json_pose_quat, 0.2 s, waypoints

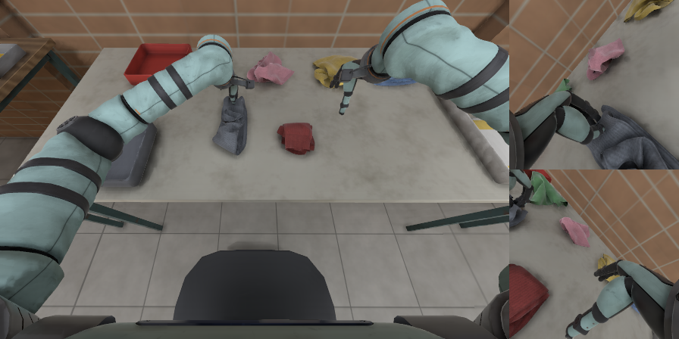R 569 -220 131, 0 0 -100, 100 0 0, 81, tips 13 -10 103, 18 89 104, 3 90 105. L 660 69 43, -4 1 -100, -100 5 4, 2, tips 13 -33 103, 18 -47 104, 3 -48 104. Base. Head 0 49. Camera 195 -1 445, 45 0 -89, 0 -100 0
{"right": {"position": [0.569, -0.220, 0.131], "rotation": [0.002, -0.706, -0.708, 0.000], "gripper": 0.081, "thumb": [0.013, -0.010, 0.103], "index": [0.018, 0.089, 0.104], "middle": [0.003, 0.090, 0.105]}, "left": {"position": [0.660, 0.069, 0.043], "rotation": [0.011, 0.688, -0.726, -0.015], "gripper": 0.002, "thumb": [0.013, -0.033, 0.103], "index": [0.018, -0.047, 0.104], "middle": [0.003, -0.048, 0.104]}, "base": [0.000, 0.000, 0.000], "head": [0.000, 0.849]}

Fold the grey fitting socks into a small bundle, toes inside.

{"right": {"thumb": [0.013, -0.011, 0.104]}, "left": {"position": [0.653, 0.070, 0.057], "rotation": [0.007, 0.688, -0.726, -0.011], "gripper": 0.000, "thumb": [0.014, -0.043, 0.099], "index": [0.017, -0.040, 0.101], "middle": [0.003, -0.045, 0.103]}}
